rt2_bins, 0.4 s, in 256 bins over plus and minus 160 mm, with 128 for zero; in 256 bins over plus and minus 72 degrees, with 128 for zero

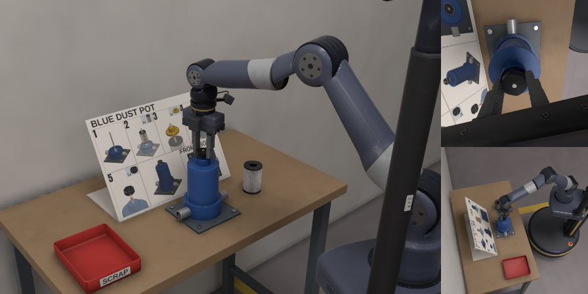R 532 343 201, 0 0 -100, -81 -58 0, 35. Camera -720 712 866, 85 -28 -45, -31 -95 2

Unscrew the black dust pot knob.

0 128 128 128 128 127 211 255
